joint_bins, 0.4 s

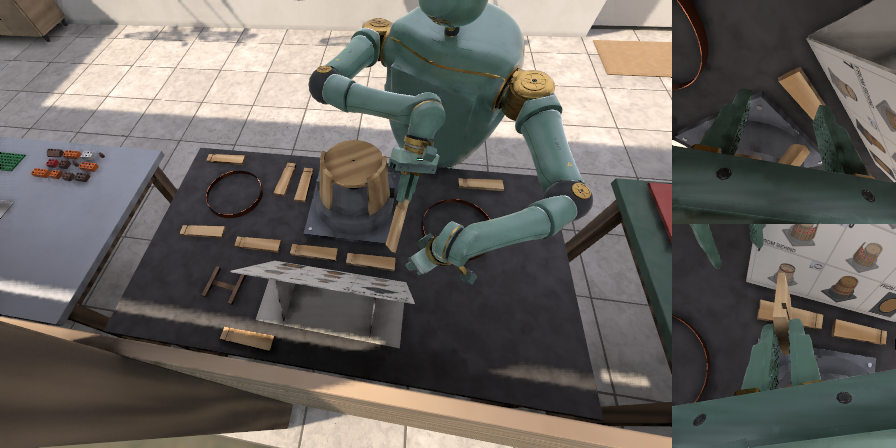R joints 107 -4 -85 98 95 -108 79, 477 137 257, 56 20 -80, 72 -59 36, 11. L joints 90 46 -76 81 -115 110 72, 552 251 153, -11 -31 -94, 96 -29 -2, 56. Torso joints 268. Base. Camera 946 356 943, -37 -38 -85, -64 76 -6

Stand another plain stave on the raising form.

138 138 128 111 168 126 189 0 114 106 129 134 98 107 211 129 128 128 128 128
